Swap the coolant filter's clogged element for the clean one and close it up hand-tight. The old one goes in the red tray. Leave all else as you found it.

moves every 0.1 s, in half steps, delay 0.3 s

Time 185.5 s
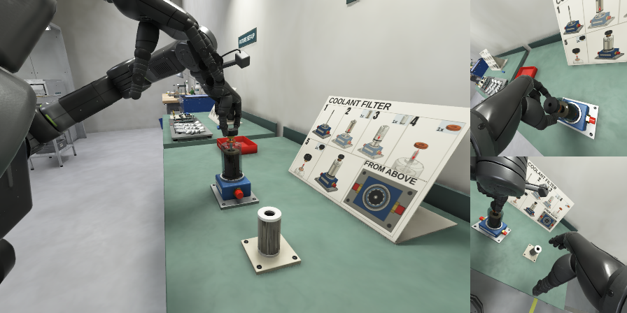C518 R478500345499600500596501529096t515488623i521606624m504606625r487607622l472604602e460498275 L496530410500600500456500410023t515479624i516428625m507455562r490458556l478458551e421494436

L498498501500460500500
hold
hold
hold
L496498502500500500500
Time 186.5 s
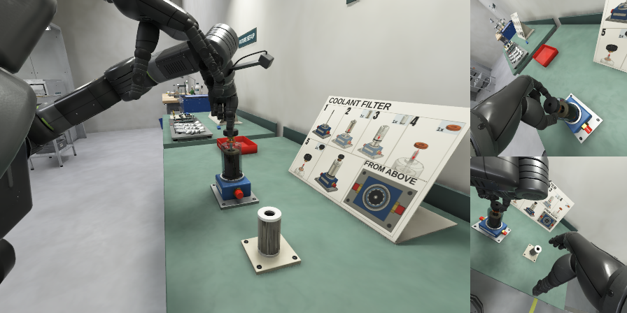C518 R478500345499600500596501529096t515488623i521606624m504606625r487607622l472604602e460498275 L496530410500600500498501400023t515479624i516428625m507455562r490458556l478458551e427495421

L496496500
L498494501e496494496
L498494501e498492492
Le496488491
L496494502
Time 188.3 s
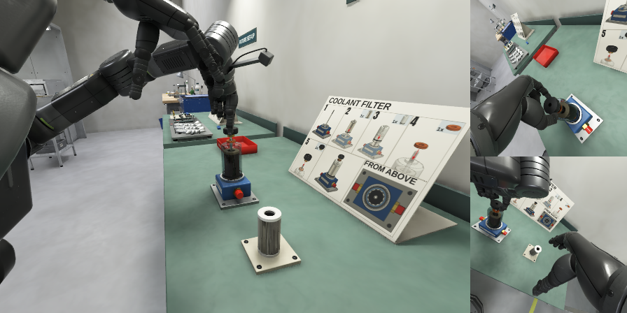C518 R478500345499600500596501529096t515488623i521606624m504606625r487607622l472604602e460498275 L496529410500600500498500400023t515479624i515428625m507455562r490457556l478458551e425491420

L496486502i502514497
L496484502
L497484499
L497484499
L497486499
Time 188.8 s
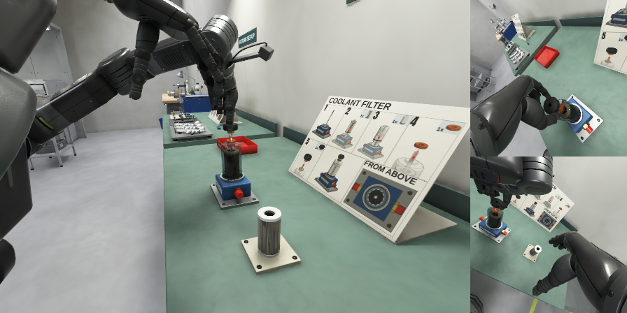C518 R478500345499600500596501529096t515488623i521606624m504606625r487607622l472604602e460498275 L496526410500600500498500400023t515479624i515429625m507455562r490457556l478458551e425490419

L496486502
L496488502
L496488502
hold
hold
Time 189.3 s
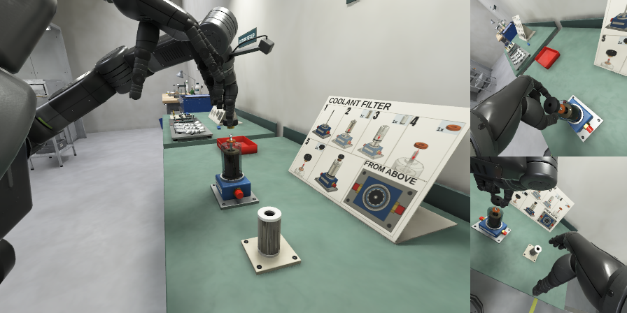C518 R478500345499600500596501529096t515488623i521606624m504606625r487607622l472604602e460498275 L496523410500600501498501400023t515479624i515429625m507455562r490457556l478458551e425489417

hold
L496490502
L494482505500504500500
L488484517500512500500e485484523
L482492531499520498500e475480553
L477500545499526498500
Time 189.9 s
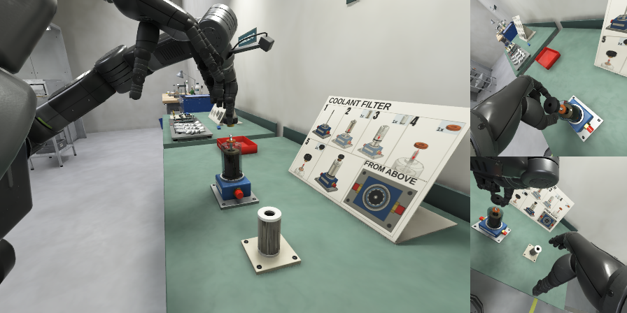C518 R478500345499600500596501529096t515488623i521606624m504606625r487607622l472604602e460499275 L496521410500600501498501400023t515479624i515429625m507455562r490457556l478458551e425489416

L476504550500530500500
L474506551500534500500e455484576
L474506546500534500500e451482569
L473504545500532500500e451488564
L475502544498532501500
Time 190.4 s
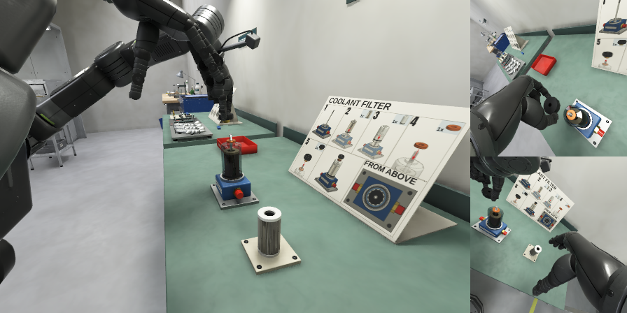C518 R478500345499600500596501529096t515488623i521606624m504606625r487607622l472604602e460499275 L492520418501600501480501402023t515479624i516429625m507455562r490457556l478458551e418485430

L476502546498532501500
L474502546500534500500
L472504547500534500500
L472504547500532500500
L475504548500532500500
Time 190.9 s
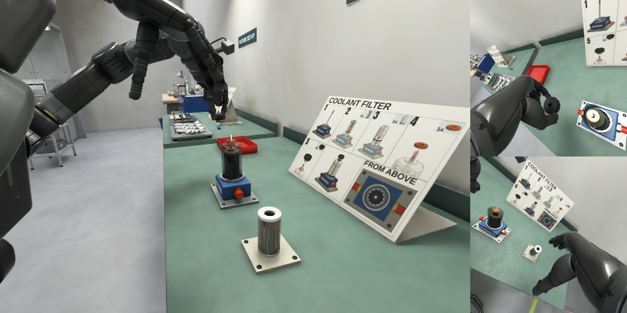C518 R478500345499600500596501529096t515488623i521606624m504606625r487607622l472604602e460499275 L487522429501600500453500412023t515479624i516429625m507455562r490457556l478458551e406483447

L477504545500532500500
L477506545500532500500
L478510542500532500500
L479520539500532500500
L481532534500530500500
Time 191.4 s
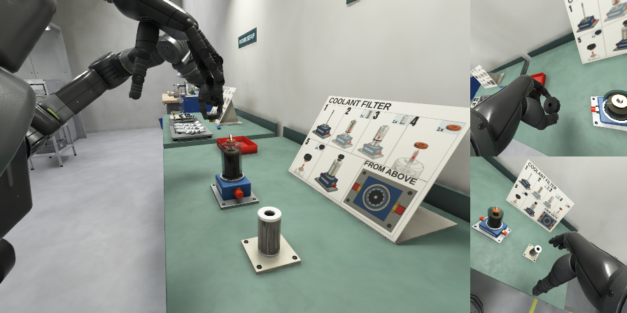C518 R477500345499600500596501529096t515488623i521606624m504606625r487607622l472604602e460498275 L481523441500600500430500429023t515479624i516429625m507455562r490457556l478458551e394488461

L483544529500526500500
L486552525499524498500
L490564521500522500500
L492570515500520500500
L494576510500520500500e480534519
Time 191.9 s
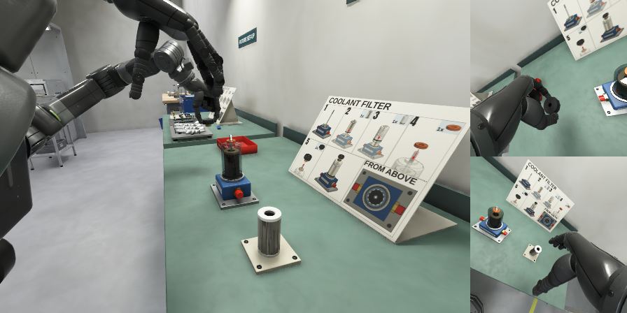C518 R477500345499600500596501529096t515488623i521606624m504606625r487607622l472604602e460499275 L476530451500600500414500450023t515479624i516429625m507455562r490457556l478458551e384497472

L491578509499520498500
L490578507500516500500
L492578506500510500500
L496572502500506500500
L497564499
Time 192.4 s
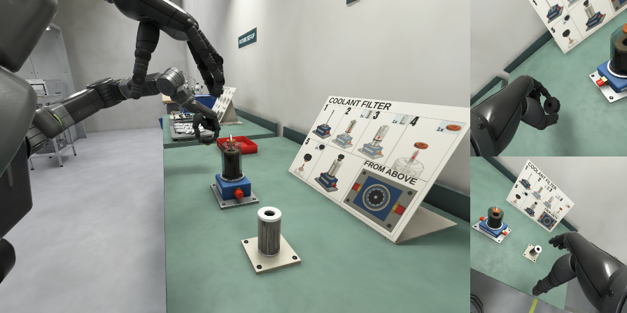C518 R477500345499600500596501529096t515488623i521606624m504606625r487607622l472604602e460498275 L475548455500600500406500466023t515479624i516429625m507455562r490457556l478458551e378507478

L496548497
L496534497
L496516497
hold
hold
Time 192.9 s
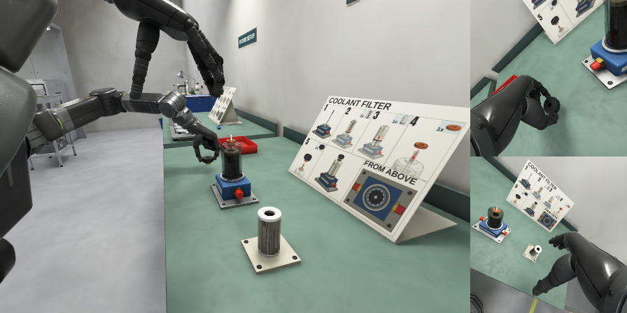C518 R478500345499600499596501529096t515488623i521606624m504606625r487607622l472604602e460498275 L474566456500600500404500472023t515479624i516429625m507455562r490457556l478458551e377515480

hold
hold
L501496497
L502496495
Le504492498
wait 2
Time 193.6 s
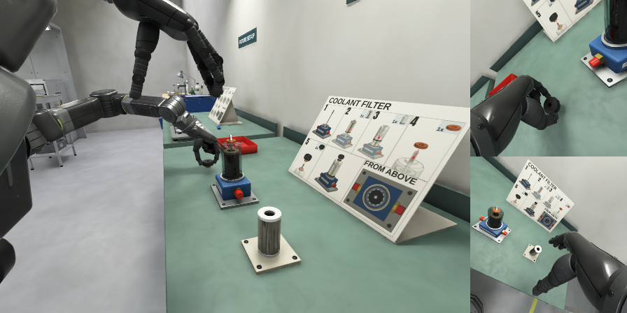C518 R477500345499600499596501529096t515488623i521606624m504606625r487607622l472604602e460498275 L474568456500600500404500471023t515479624i516429625m507455562r490457556l478458551e377516480

hold
L497498499
L497502499
L497506499
L497510499
L497508499
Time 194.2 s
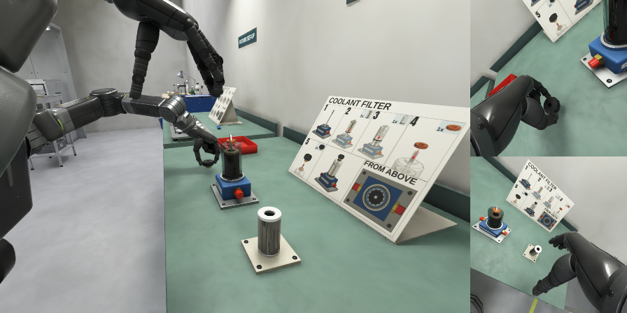C518 R477500345499600500596501529096t515488623i521606624m504606625r487607622l472604602e460498275 L474568455500600500404500471023t515479624i516429625m507455562r490457556l478458551e377515480

L499508498
L499504498
L499504498
hold
L498502496
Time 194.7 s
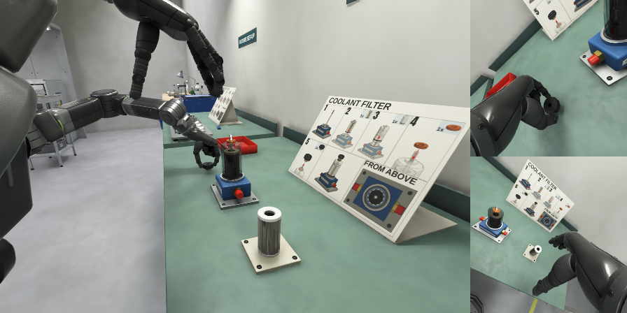C518 R477500345499600499596501529096t515488623i521606624m504606625r487607622l472604602e460499275 L474571455500600500404500471023t515479624i516429625m507455562r490457556l478458551e377516480

L498502496t500486497
L498502496
L499502498
hold
L499500498
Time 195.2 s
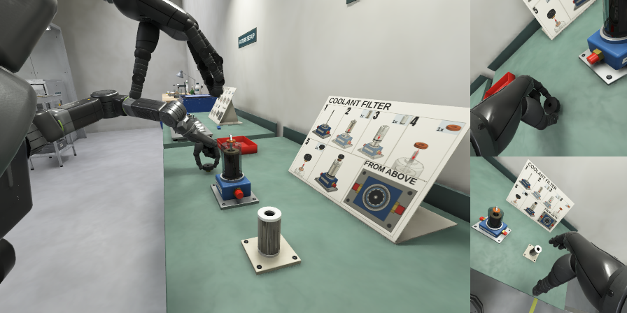C518 R477500345499600499596501529096t515488623i521606624m504606625r487607622l472604602e460499275 L474573455500600500404500471023t515479624i516429625m507455562r490457556l478458551e377516480

L498500496
L496502497
L498502496
L499504498
L501504497
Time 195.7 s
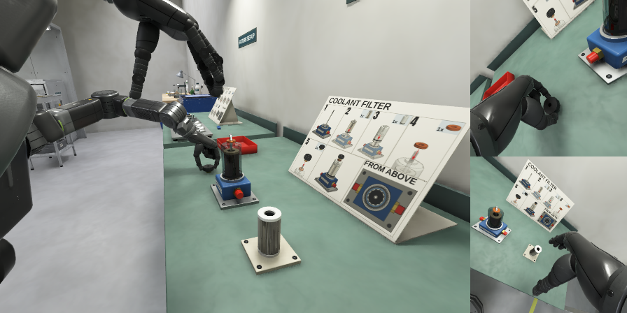C518 R477500345499600499596501529096t515488623i521606624m504606625r487607622l472604602e460499275 L474574455500600500404500471023t515479624i516429625m507455562r490457556l478458551e377517480

L499496498
hold
hold
hold
hold
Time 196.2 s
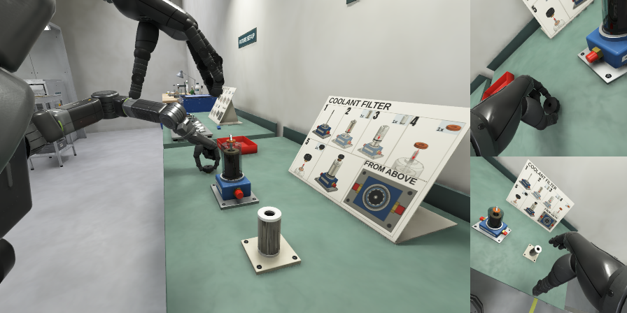C518 R477500345499600500596501529096t515488623i521606624m504606625r487607622l472604602e460499275 L474574455500600500404500471023t514479624i516429625m507455562r490457556l478458551e378517480

hold
Lt501488498i501513497
L499498498t500494499i500506499
Lt500501500i500499500
hold
Lt500501500i500498500
Lt500502500i500498500
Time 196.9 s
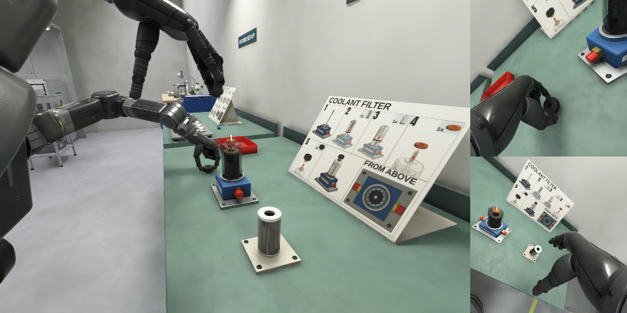C518 R477500345499600500596501529096t515488623i521606624m504606625r487607622l472604602e460499275 L474574455500600500404500471025t514481624i515427625m507455562r490457556l478458551e377517480

Lt500504500i500496500
Lt500509500i500491500m500501505r500502503l500501504
Lt501507500m500502507r500501503l500501503
Lm500502508r500502506l501502506
Lm500500506l501501503
Lm500500505
Lr500500502l500500502
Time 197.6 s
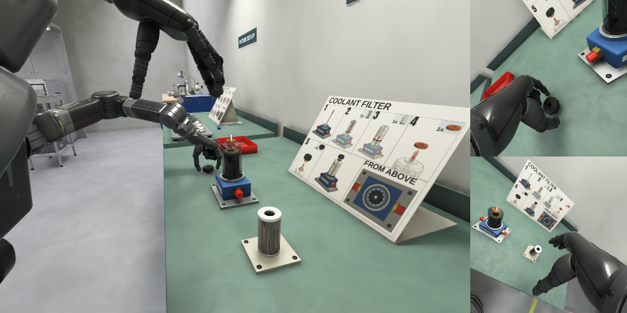C518 R477500345499600499596501529096t515488623i521606624m504606625r487607622l472604602e460499275 L474574455500600500404500471037t515489624i515418625m507457568r490458559l478459554e377517480

L497494499t500501500i500498500r500500502
L497490499i500499500r500500502
L496482497t500503500i500497500r500500502l501500502
L496474497t500501500i500499500
L499464498t500504500i500496500
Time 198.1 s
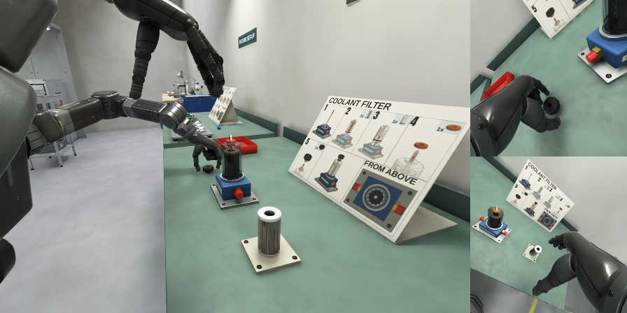C518 R477500345499600499596501529096t515488623i521606624m504606625r487607622l472604602e460499275 L474574455500600500404500471038t515490624i515416625m507457574r490459564l478461558e377517480

L500456500t500501500i500499500r500501501
L499446498t500505500i500495500
L499438494
L499452494
L500474496
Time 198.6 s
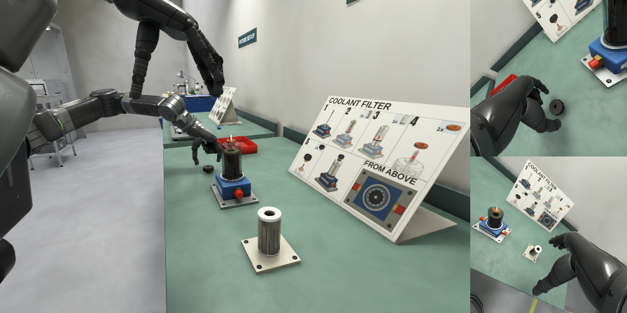C518 R477500345499600499596501529096t515488623i521606624m504606625r487607622l472604602e460499275 L474566455500600500404500471043t515493624i515413625m507457574r490460566l479461559e377515480

hold
hold
hold
hold
hold
Ri501500500r500487501l500497502
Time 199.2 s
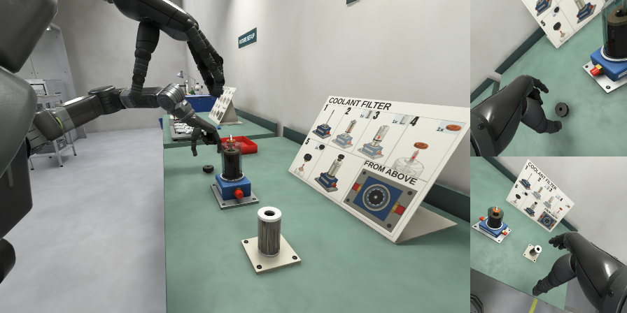C518 R477500345499600499596501529096t515488623i521606624m504606625r487607622l472604602e460499275 L474559455500600500404500471048t515497624i515410625m507457574r490460566l479461559e377513480

Ri502500500m501500500r500460494l502476507
Rm502500500r502439468l506444494
Ri502500500m502500500r503448451l507438465
Rr502474452l505460454
Rr501494473l502489463
Rl500500487
Rl501500497
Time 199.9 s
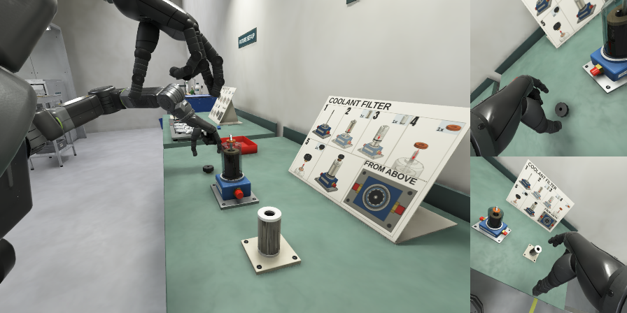C518 R477500345499600499596501529096t515488623i523605624m506606625r490542584l478541586e460499275 L474559455500600500404500471048t515497624i515410625m507457574r490460566l479461559e377513480

R498500505500498500500r500500499l501500498 L497492499500502500500
R502504517500496500500t500501500m500499500l500501497e500494509 L499488498
R507508532500492500500e498490510 L498480501500506500500
R513510545500490500500i500499500e497484517 L498476501500508500500
R517514556500486500500t500501501m500499500e496482520 L496470502500510500500
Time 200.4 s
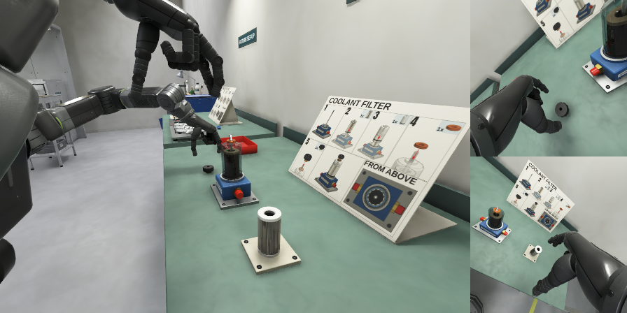C518 R477500346499600499596501530096t515488623i524605624m506606625r490540567l479538561e460499275 L474558455500600500404500472048t515497624i515410625m507457574r490460566l479461559e377513480

R517516565502484499500t500502501i500498501m500498500e498482528 L497466499500510500500
R519516571502482499500e503492538 L497464499500512500500
R524514571502482499500t500501500i500498501 L497466499502512499500e496486497
R527518572502482499500t500501500m500499500 L498466501500512500500
R523520573502482499500t500501500 L499464503500512500500
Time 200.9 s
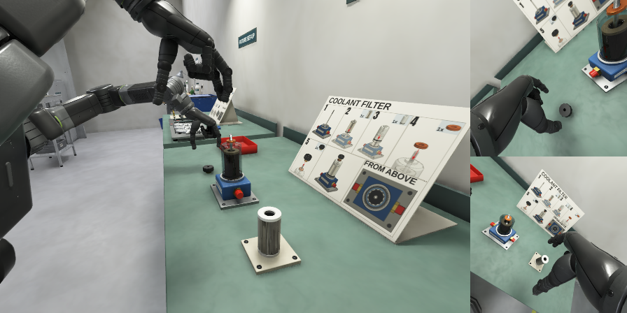C518 R481504360499600499592501540096t515490624i524604625m506604625r490540566l478539560e459495280 L473552455500600499402500479048t515497624i515410625m507457574r490460566l479461559e376511480

R521522574502482499500m500498500 L498464501500512500500
R521522574502484499500t500502501i500501500m500499500 L497462499502514499500
R520520573502484499500t500503501 L497460499500514500500
R518518569502482499500t500508502i500498501m500497501r500501499l501500499 L498462501500512500500
R517516570501482497500t500501500i500499500m500498500l501500500 L498464501500512500500
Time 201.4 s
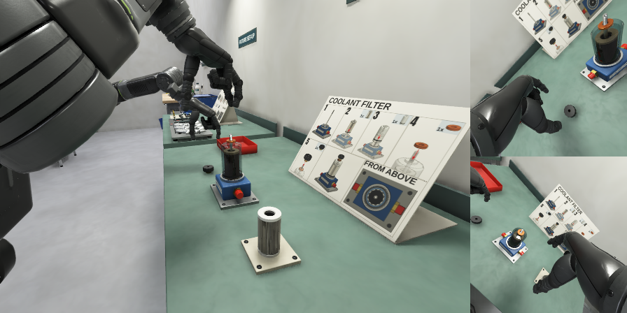C518 R488509379499600499584501554096t515491624i524602625m506603625r490540566l478539560e462496294 L473544456500600500401500490048t515497624i515410625m507457574r490460566l479461559e375509479

R517512570501482497500t500505501i500499500m500497500 L496464502500512500500
R518514572502482499500t500496499i500502499m500501499 L496464502500512500500
R518520569502482499500t500499500i500499500m500499500r500500501 L496464502500512500500
R515530557502486499500t500509501i500495501m500495500r500500499l500500499e492514551 L498466501500512500500
R511540541502490499500t500501499i500496500m500496500r500500501l500500501e497518535 L500466500500512500500
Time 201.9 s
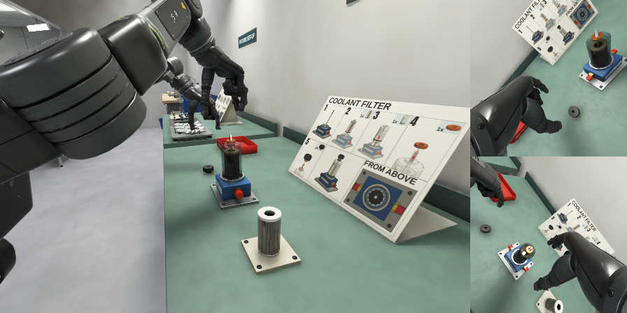C518 R493514398500600499575501566089t515497625i524601626m506600625r490541566l479539559e461499310 L473535457500600499400500501048t515497624i515410625m507457574r490460566l479461559e375507479

R506546521t500502500i500498500r500499500l500501500 L499466498500512500500
R502550508t500494498i500503499r500500501l500500501 L496468497502510499500e504490496
R500544500t500499500i500501500m500499500 L496474500502508499500e498488496
R499536498t500508501i500496501m500495500r500500499l500500499 L496480500500506500500
R497522499t500501500i500497500m501500500r500500499l501500500 L497490499
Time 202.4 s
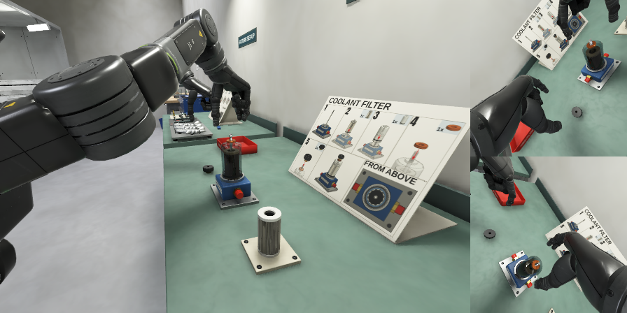C518 R496523410499600499568501573084t515498625i524597626m506596625r490540566l479539560e460504320 L473528458500600499401500511048t515497624i515410625m507457574r490460566l479461560e377506478

Rt500506500i500498500m500497500l500500499
Rt500496499i500501499m500503500
Rl500500501
Rr500500501l500500501
hold
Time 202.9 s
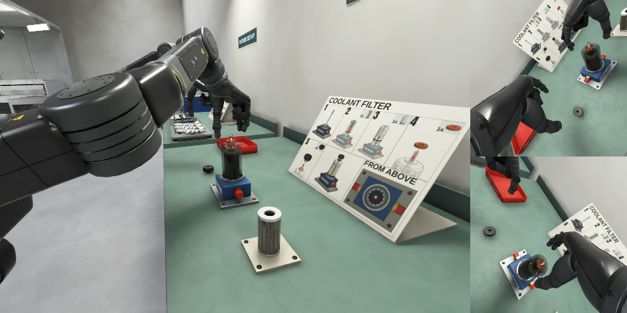C518 R496530410500600500569500573078t515502625i524596626m506594625r490540566l479539559e462508319 L473525458500600500401500515048t515497624i515410625m507457574r490460566l479461560e377504477

hold
R497496495
R497494495
Ri500499500
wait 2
R498506496t500501500i500499500m500499500
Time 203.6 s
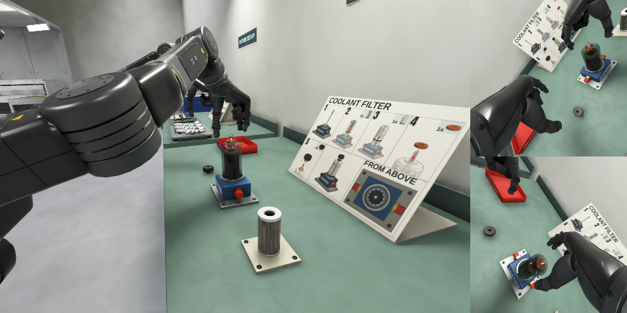C518 R496530410500600500569500573083t515498624i524596625m506596625r490540566l478539560e462508318 L473525458500600500401500515048t515497624i515410625m507457574r490460566l479461559e377504477

R498514496t500502500i500498500m500498500
R498524496t500506500i500497500m500497500r500500499l501500499
R499530498t500501500i500498500l501500500
R497534499t500504500i500497500m500497500l501500499
R497536499t499500500i500499500
R497534499
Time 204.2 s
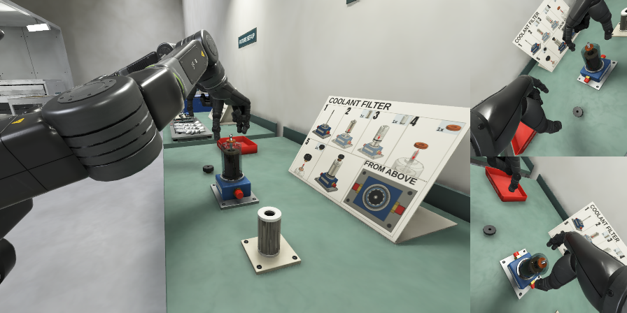C518 R496532409500600500569500573079t515500625i524594625m506594625r490540566l478539560e463509318 L473525458500600500401500515048t515497624i515410625m507457574r490460566l479461560e377504477

R499530498i500499500r500500501
R499522498t500501500m500499500
R499514498l500500501
R498504496
hold
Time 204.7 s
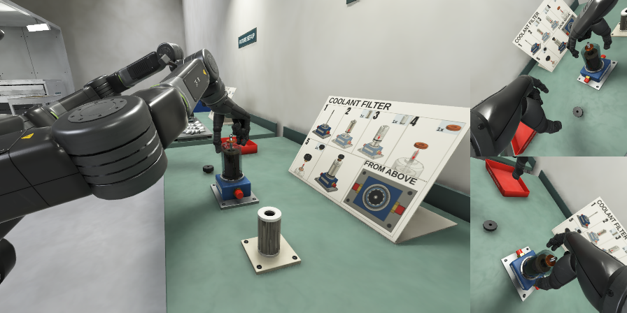C518 R496541410500600500569500573075t515502625i524592625m506592625r490540566l479539559e464514317 L473525458500600500401500515048t515497624i515410625m507457574r490460566l479461560e377504477

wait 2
R499496498t500502500i500498500m500498500
R499494498t500505500i500496500m500497500r500500499l500500499
Rt500501500i500497500m500498500
Rt500504500i500494500m500495500
Rt500504500i500494500m500495500
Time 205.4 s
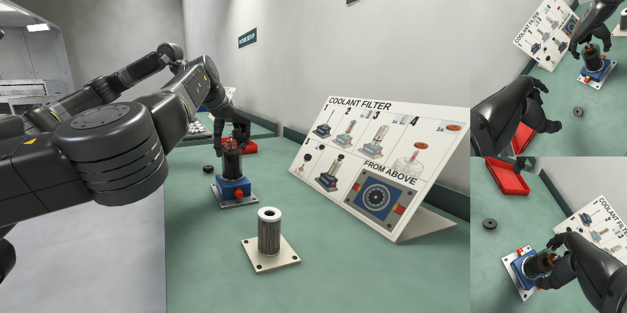C518 R496543410500600500569500573072t515503625i524590625m506591625r490540567l479539560e465516316 L473525458500600500401500515048t515497624i515410625m507457574r490460566l479461559e377504477

Rt500504500m500495500l500500501
Rt500504500i500495500m500495500
Rt500504500i500495500m500495500
Rt500504500i500495500m500495500
Rt500499500i500500501m500495500
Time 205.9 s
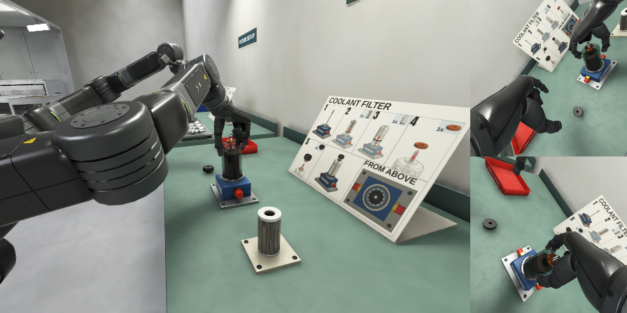C518 R496543410500600500569500573059t515509625i523582625m506584625r490540566l479539559e465516316 L473525458500600500401500515048t515497624i515410625m507457574r490460566l479461559e377504477

Rt501505500i500498500m500498500l501500499
Rt501516498i499492499m500493498r500501498l501500498
Rt502528495i499487498m500489497r500500497l501500497
Rt502529494i499486498m500487496r500500497
Rt502530493i499484497m500485496r500500497l501500497
Rm500484496r500500497
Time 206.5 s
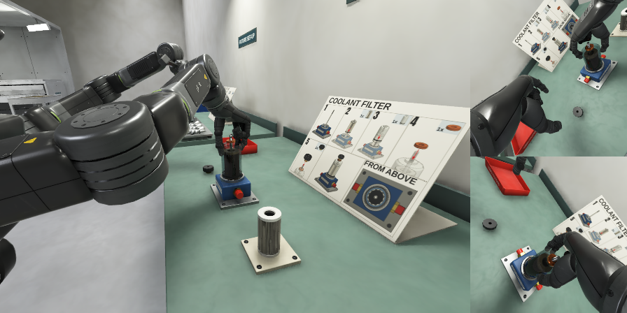C518 R496543410500600500569500573053t515512625i524579626m506579625r490540565l479539559e465515316 L473525458500600500401500515048t515497624i515410625m507457574r490460566l479461560e377504477

Rr500500497l500500498
Rr500500497l500500498
hold
Rr500501497l500501498
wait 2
R498496496r499501499l500501498
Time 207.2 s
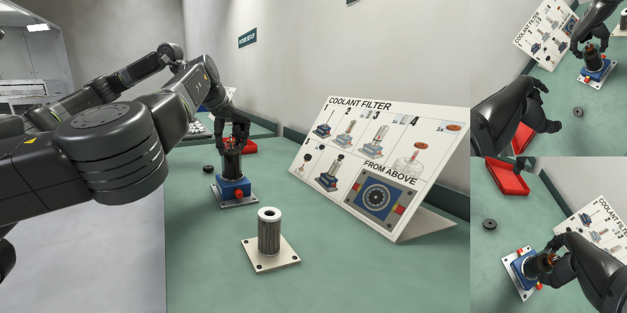C518 R496543410500600500569500573050t515513624i524578625m506579625r491540559l479539554e465516316 L473525458500600500401500515048t515497624i515410625m507457574r490460566l479461560e377504477

R498492496
R498490496
R499490498r500501499l500501499
R499492498
R500490496
R500488496
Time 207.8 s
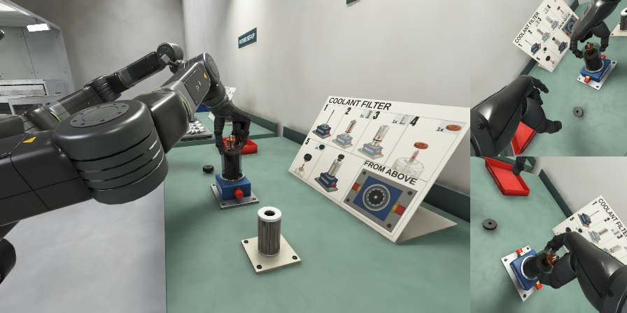C518 R496542410500600500569500573050t515513624i524578625m506579625r490541557l478541551e465515316 L473525458500600500401500515048t515497624i515410625m507457574r490460566l479461560e377504477

R498488496
R496488497
R496488497
R498486496
R498488496
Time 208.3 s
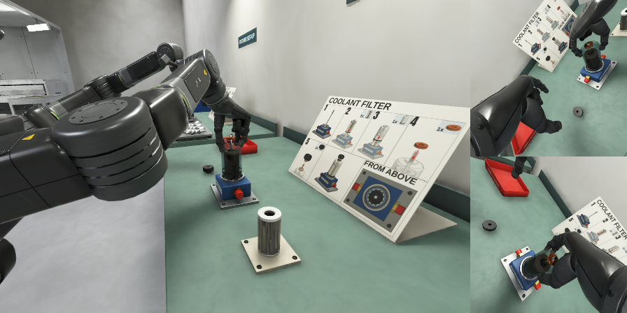C518 R496540410500600500569500573050t515513624i525578625m506579625r490542556l478542551e464514317 L473525458500600500401500515048t515497624i515410625m507457574r490460566l479461560e377504477

R496488497
R496486497
R496486497
R498486496
R498488496e496488502
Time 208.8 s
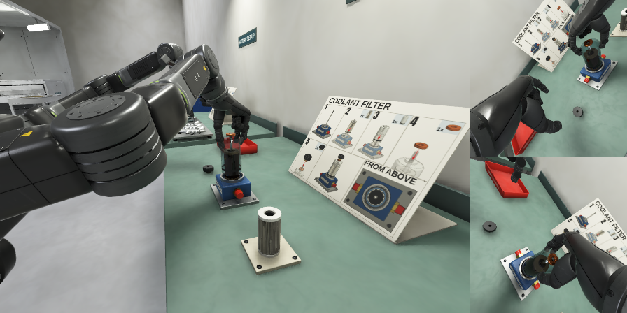C518 R496538410500600500569500573050t515514624i525578625m506579625r490542556l478542551e464513317 L473525458500600500401500515048t515497624i515410625m507457574r490460566l479461560e377504477

R498488496
R498488496
R499488498
R499488498
hold
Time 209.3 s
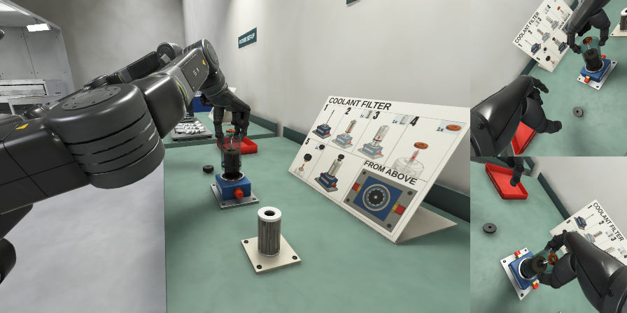C518 R496536410500600500569500573050t515514624i525578625m506579625r490542556l478542551e463511317 L473525458500600500401500515048t515497624i515410625m507457574r490460566l479461559e377504477

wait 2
R498492496
R499486498
R499478498
R497474499t501530494r500501500
R497470499
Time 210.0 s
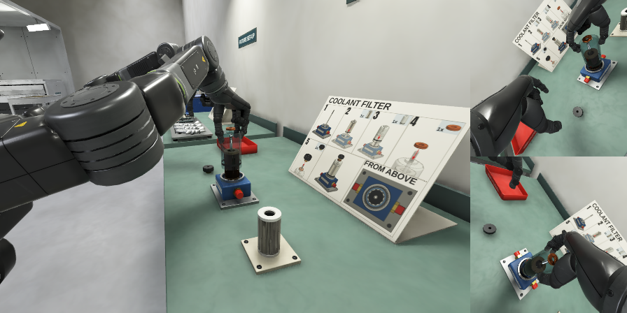C518 R496534410500600500569500573050t515513624i525578625m506579625r490542556l478542551e463510318 L473525458500600500401500515048t515497624i515410625m507457574r490460566l479461559e377504477

R497466499
R498466496
R500466496
R498468496
R499466498
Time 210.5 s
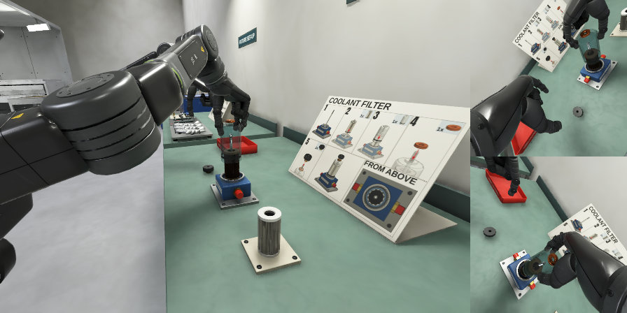C518 R496528410500600500569500573050t515513624i525578625m506579625r490543556l478542551e462507319 L473525458500600500401500515048t515497624i515410625m507457574r490460566l479461560e377504477

R498466496
R497466495
R497468495
R496466497
R496466497
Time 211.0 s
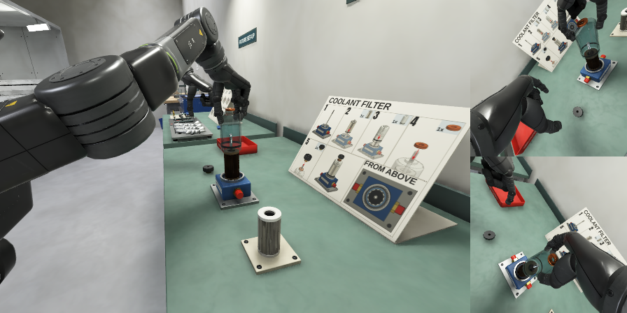C518 R496520410500600500569500573050t515513624i525578625m506579625r490543556l478542551e460503322 L473525458500600500401500515048t515497624i515410625m507457574r490460566l479461560e377504477

R496468497e484472508
R498468496e481464507
R500466496e479462512
R499468498e479474512
R499472498e483480515
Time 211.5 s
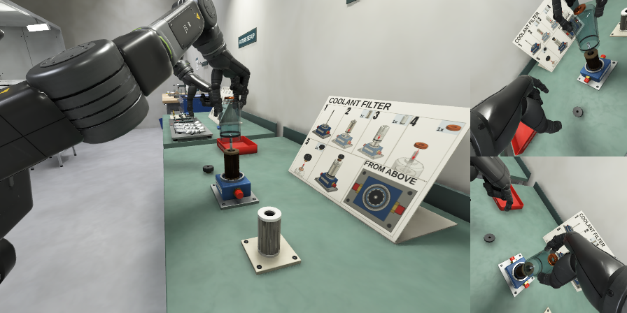C518 R496513410499600500569501573050t515513624i525578625m506579625r490543556l478542551e457498324 L473525458500600500401500515048t515497624i515410625m507457574r490460566l479461560e377504477

R499476498e485484514
R498484496e489488510
R498490496e492490506
Re496494504
hold
